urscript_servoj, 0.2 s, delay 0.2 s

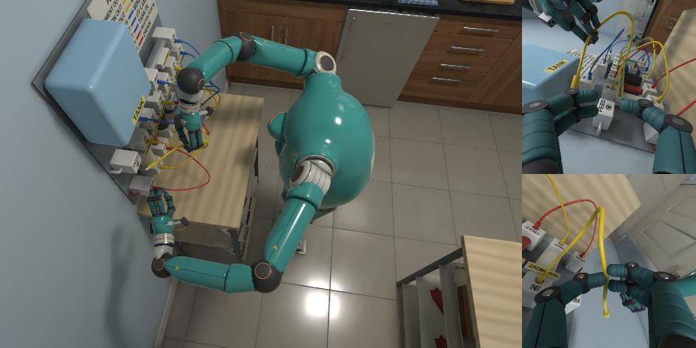R joints 127 16 -64 61 107 -88 -62, 424 199 1226, 13 32 -94, -76 64 11, 0, tips 0 -12 129, 12 5 131, -12 5 131. L joints 42 89 -40 82 12 71 91, 483 333 1160, 27 -96 11, -17 -16 -97, 26, tips 0 22 130, 12 -21 130, -12 -21 131. Torso joints 479. Base. Camera 104 743 2109, 7 -48 -88, -99 -15 0
servoj([2.2167, 0.2845, -1.1166, 1.0575, 1.8625, -1.5374, -1.0818]) # right
rq_move(255) # right
set_thumb([0.000, -0.012, 0.129]) # right
set_index([0.012, 0.005, 0.131]) # right
set_middle([-0.012, 0.005, 0.131]) # right
servoj([0.7348, 1.5459, -0.6916, 1.4282, 0.2062, 1.2388, 1.5825]) # left
rq_move(202) # left
set_thumb([0.000, 0.022, 0.130]) # left
set_index([0.012, -0.021, 0.130]) # left
set_middle([-0.012, -0.021, 0.131]) # left
set_torso([0.479])
set_base([0.000, 0.000, 0.0000])

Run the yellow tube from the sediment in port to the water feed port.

servoj([2.1992, 0.2500, -1.1404, 1.0099, 1.8756, -1.5601, -0.9285]) # right
set_thumb([0.000, -0.005, 0.125]) # right
set_index([0.012, 0.001, 0.128]) # right
set_middle([-0.012, 0.000, 0.127]) # right
set_index([0.012, -0.021, 0.131]) # left
